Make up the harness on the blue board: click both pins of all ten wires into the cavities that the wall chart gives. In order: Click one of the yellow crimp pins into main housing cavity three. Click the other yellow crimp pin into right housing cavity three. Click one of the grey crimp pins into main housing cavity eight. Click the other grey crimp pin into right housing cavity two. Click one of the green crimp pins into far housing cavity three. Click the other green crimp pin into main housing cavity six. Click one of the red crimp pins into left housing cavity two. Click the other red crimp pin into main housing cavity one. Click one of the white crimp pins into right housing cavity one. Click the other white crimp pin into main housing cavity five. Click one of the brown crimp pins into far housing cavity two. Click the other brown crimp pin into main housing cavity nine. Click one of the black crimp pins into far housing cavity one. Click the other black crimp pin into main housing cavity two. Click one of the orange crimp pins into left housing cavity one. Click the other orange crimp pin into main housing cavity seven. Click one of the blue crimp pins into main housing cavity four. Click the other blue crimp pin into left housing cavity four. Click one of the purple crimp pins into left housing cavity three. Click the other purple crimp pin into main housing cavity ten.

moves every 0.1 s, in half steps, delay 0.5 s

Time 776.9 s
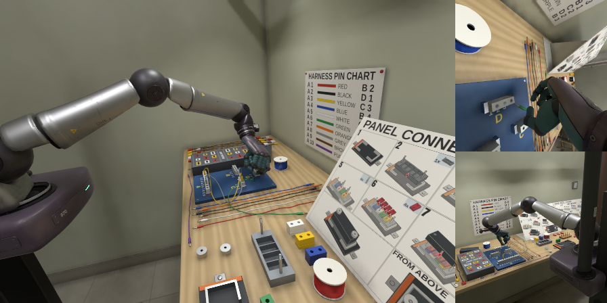C521 R513588420465590475576511436005t517533606i518561608m507544574r490540566l479539560e447502394

R489532496496506500500
R488530494496506500500e504528505
R488526493e506520499
R489518490
R491512491
R493506494
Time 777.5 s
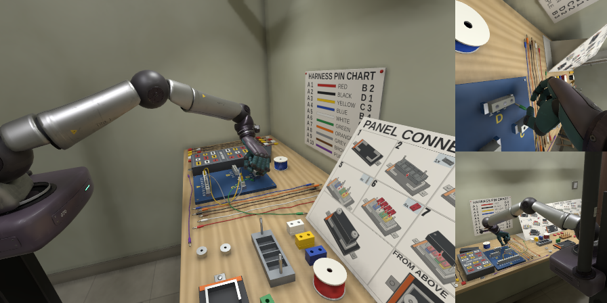C521 R513588420465590475575511435005t517533606i518561608m507544574r490540566l479539560e447504395

hold
hold
Rt500504500i500495500
hold
Ri500495500
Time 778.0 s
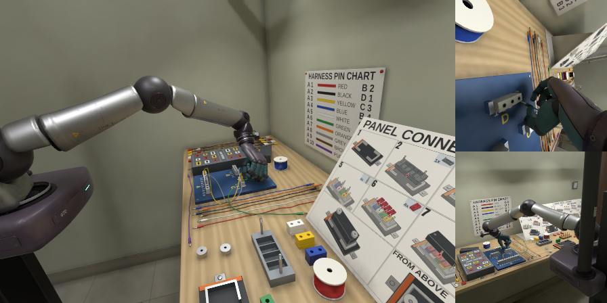C521 R511594419464589473573509432005t517533606i518561608m507544574r490540566l479539560e448507395

Rt500502500i500495500
Ri500495500
Rt500497501i500497500
Rt501504497i501495496m500500499r500500498l500501499
Rt502512493i503489492m500500497r500500497l500500498
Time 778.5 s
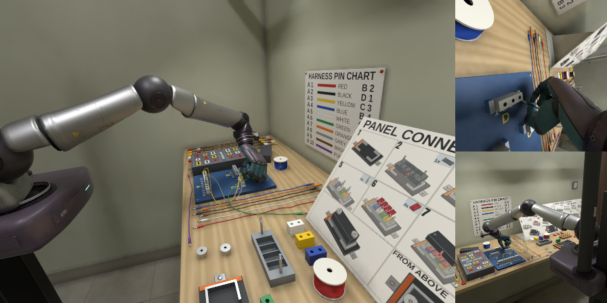C521 R510595419464589473573509432000t517536606i518557608m507544574r490540566l479539560e448507395

Rt502518489i503486489l501500497
Rt502516490m500500497r500500497l501500497
Rt502517490i504484489m500500497r500500497
Rm500500497r500500497l500500497
Rm500500497r500500497
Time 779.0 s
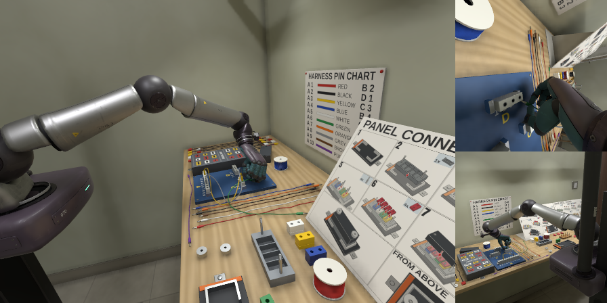C521 R510595419464589473573509432000t517535606i519553608m507544574r490540566l479539559e448507395

R498500496m500500497r500500497l500500498
Rm500500497r500501497l500501498
hold
R499496498m500500497l500501498
R499490498r499501499
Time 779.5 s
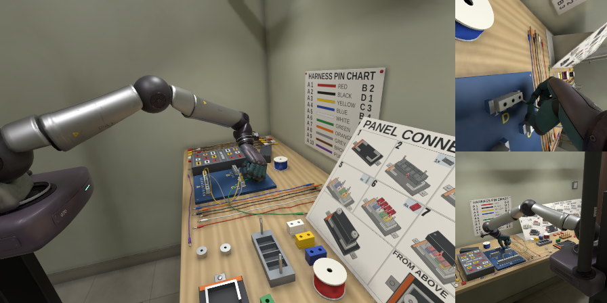C521 R510595419464589473573509432000t518538605i519553608m507544569r491540561l479539555e448507395

R498482496
R498474492m500501498r499501499l500501499
R499466485
R502460477
R503462479i504483488r500502499
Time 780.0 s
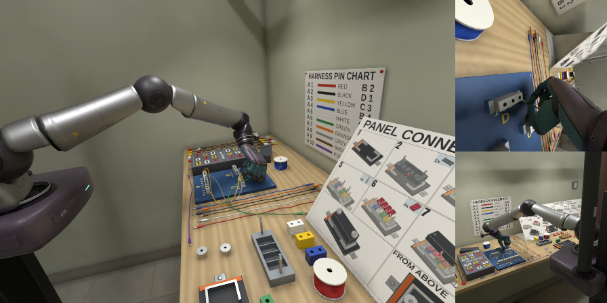C521 R510595419464589473573509432000t518538605i519553608m507544565r491541558l479540552e448507395

R501474484
hold
hold
hold
hold
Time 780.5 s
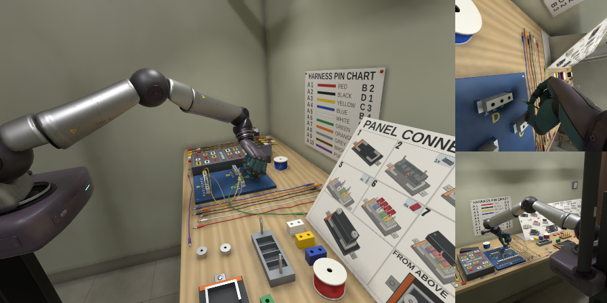C521 R511589417464589473573509432000t518538605i519553608m507545562r490542556l478541551e448502393

hold
hold
hold
hold
hold
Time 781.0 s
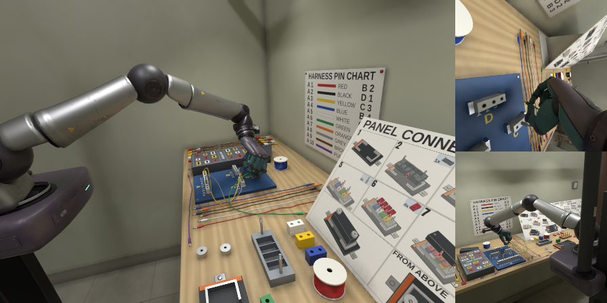C521 R511587416464589473573509432000t518538606i519553608m507545562r490543556l478541551e447500392

hold
hold
hold
hold
hold
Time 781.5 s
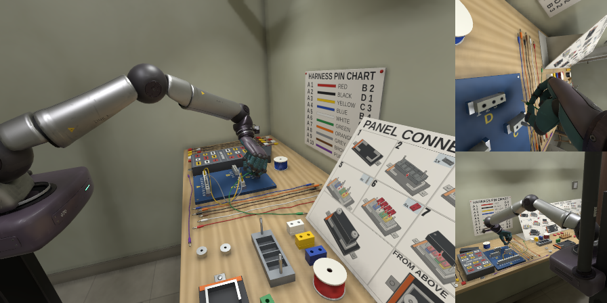C521 R511587416464589473573509432000t518538606i519552608m507545562r490543556l478541551e447500392

hold
hold
R514484460495494498500
R529472422489490496500
R541458390484484494500
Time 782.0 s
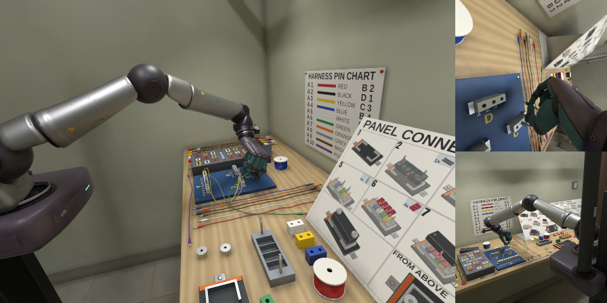C521 R511587416464589473573509432000t518537606i519552607m507545562r490543556l478541551e447500392

R536452381482482495500e500444449
R516440384481480493500e489426448
R489430392482480495500i504485489
R458420407480480496500
R435414420480480496500
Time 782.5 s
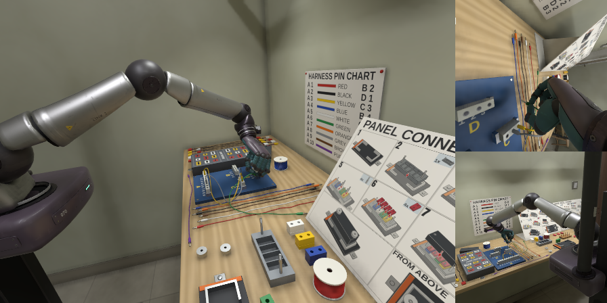C521 R513585411465589470575507434000t518537606i519552608m507545562r490543556l478541551e448497390

R415416434481480498500
R400422448482482500500
R386438465482482500500e419412479
R374452482482482500500e422426486
R367462495483482501500
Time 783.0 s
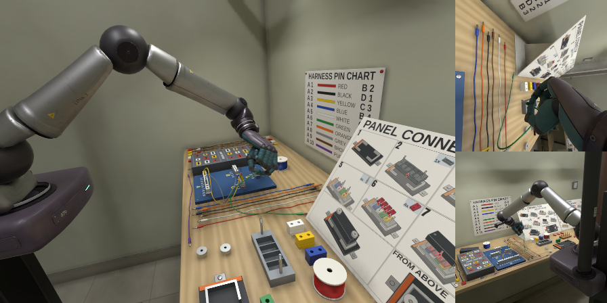C521 R516573388474585455583497445000t518537606i519552608m507545562r490543556l478541551e444481379

R363466501483484501500
R362466503486484502500
R366464506486484502500
R374450509486486502500
R393438517486486504500
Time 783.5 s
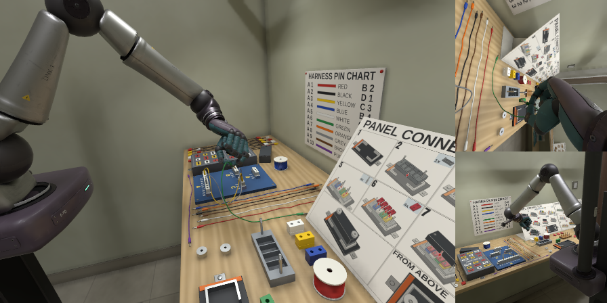C521 R493557377483578440591488459000t518537606i519552608m507545562r490543556l478541551e427460374

R453440540486486504500
R517452563487486506500
R571468579487486506500
R598480584489486505500e560540542
R606486583491484504500e564548542
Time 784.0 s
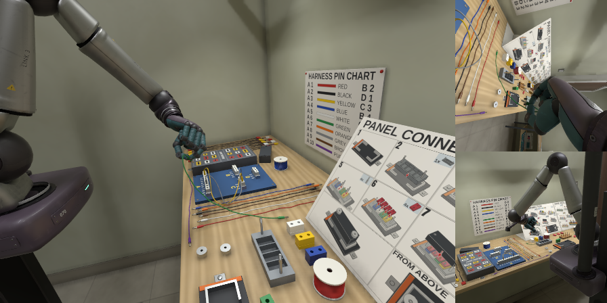C521 R466549378491571430595485472000t518537606i519552608m507545562r490543556l478541551e410449373

R607488580491484504500
R607488580492484506500
R607490582494484505500
R606500583494484505500
R603514582494482505500
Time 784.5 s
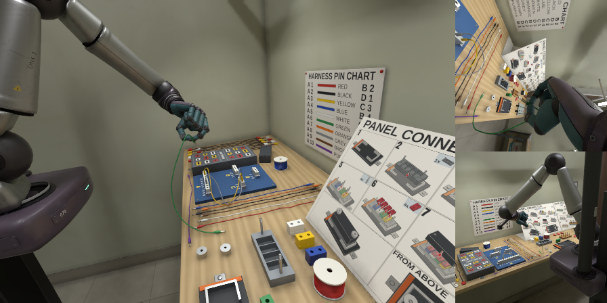C521 R471541390495565424597486482000t518537606i519552608m507545562r490543556l478541551e410449376

R598532582495482504500
R593548580496482506500
R587566576496482506500
R579580569496482506500e551610551
R562600546498482505500t503518488
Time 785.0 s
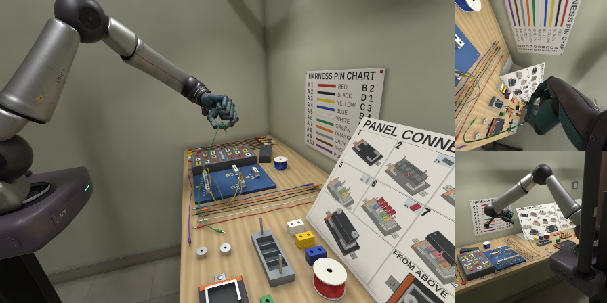C521 R493539407501560420599490493000t518537606i519552608m507545562r490543556l478541551e422461386

R540616523498480505500
R520630506501482506500
R508632498501482506500
R504620498
R499598498e519558511
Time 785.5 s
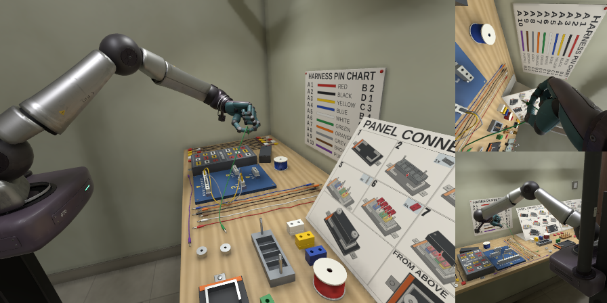C521 R514551425508557418600496507000t518537606i519552608m507545562r490543556l478541551e433480398

R497562499
hold
hold
hold
hold
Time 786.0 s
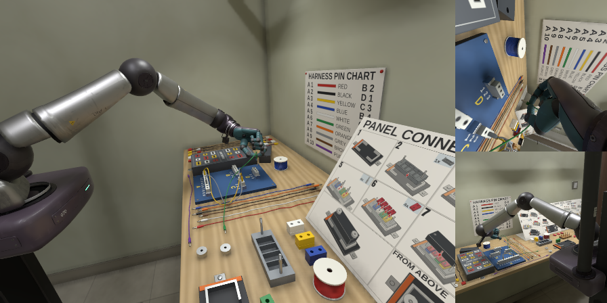C521 R519576427514557419598500518000t518538606i519552608m507545562r490543556l478541551e438495403

hold
hold
hold
hold
hold
